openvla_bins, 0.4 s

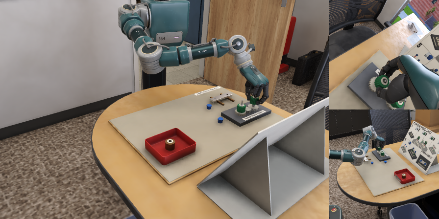R 351 -40 1091, -2 87 49, 74 34 -58, 25, tips 15 26 124, 24 66 125, 6 65 125, -10 43 56, -22 42 51. Base. Camera 566, 1 -87 -49

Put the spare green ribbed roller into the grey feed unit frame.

128 135 132 128 128 128 25 128 128 128 128 128 128 128 128 128 128 128 128 128 128 128 128 128 128
